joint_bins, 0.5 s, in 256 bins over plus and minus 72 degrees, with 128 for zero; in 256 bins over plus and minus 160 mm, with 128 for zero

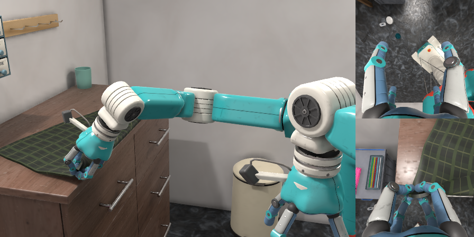R joints 68 74 -38 86 55 -92 -160, 612 -517 833, 41 -38 -83, -91 -11 -40, 4, tips 0 -9 119, 9 0 119, 0 8 119, -6 0 117. L joints 114 26 -64 87 -75 101 -2, 418 -27 887, 0 0 -100, 0 -100 0, 126, tips 0 73 123, 73 0 123, 0 -73 123, -73 0 123. Torso joints 214. Camera 807 260 1249, -48 -80 -35, -86 51 0

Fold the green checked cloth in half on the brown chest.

129 131 127 162 118 114 150 0 128 128 128 128 128 128 128 128 128 128 128 128 128 128 128 128 128 128 128 255 128 128 128 128 128 128 128 128 128 128 128 128 128
